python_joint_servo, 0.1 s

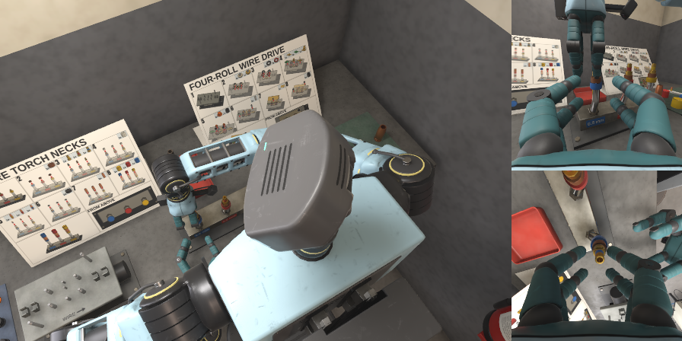R joints 67 -10 -81 79 -115 97 103, 365 142 147, 0 0 -100, -95 30 0, 27, tips 19 -22 131, 19 22 131, -19 21 131, -19 -21 131. L joints 29 56 -121 112 -101 -91 -141, 290 151 120, 90 -38 22, -39 -92 0, 42, tips 19 29 131, 19 -30 132, -19 -29 131, -19 29 131. Torso joints 778. Base. Camera -88 165 1079, 45 -23 -86, -49 -87 -2
right.servo_j([1.163, -0.175, -1.421, 1.384, -2.015, 1.694, 1.806])
right.gripper.move(0.027)
right.move_thumb(0.019, -0.022, 0.131)
right.move_index(0.019, 0.022, 0.131)
right.move_middle(-0.019, 0.021, 0.131)
right.move_ring(-0.019, -0.021, 0.131)
left.servo_j([0.510, 0.969, -2.105, 1.953, -1.768, -1.593, -2.459])
left.gripper.move(0.042)
left.move_thumb(0.019, 0.029, 0.131)
left.move_index(0.019, -0.030, 0.132)
left.move_middle(-0.019, -0.029, 0.131)
left.move_ring(-0.019, 0.029, 0.131)
torso.move(0.778)
base.move(0.000, 0.000, 0.000)

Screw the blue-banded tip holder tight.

right.servo_j([1.203, -0.169, -1.467, 1.408, -1.959, 1.662, 1.358])
right.move_thumb(0.019, -0.023, 0.131)
right.move_middle(-0.019, 0.022, 0.131)
left.servo_j([0.510, 0.968, -2.105, 1.952, -1.768, -1.593, -2.459])
left.move_index(0.019, -0.029, 0.131)
left.move_middle(-0.019, -0.028, 0.131)
